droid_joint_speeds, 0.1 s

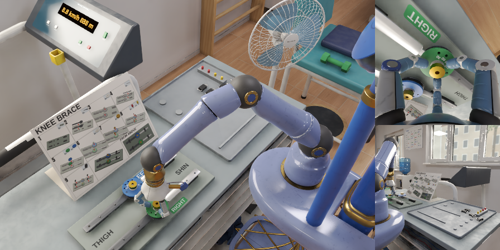R joints -39 44 24 84 -20 56 -32, 367 441 55, 0 0 -100, -19 98 0, 39, tips 0 -28 133, 24 14 132, -24 14 133. Torso joints 539. Base. Camera -133 888 1138, 44 -53 -72, -76 -65 1

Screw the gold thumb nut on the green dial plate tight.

[0.23, 0.09, 0.39, 0.00, -0.34, 0.08, -1.59, 0.72, 0.000, 0.000, 0.000, 0.000, 0.000, 0.000, 0.000, 0.000, 0.000, 0.000, 0.000, 0.000, 0.00]
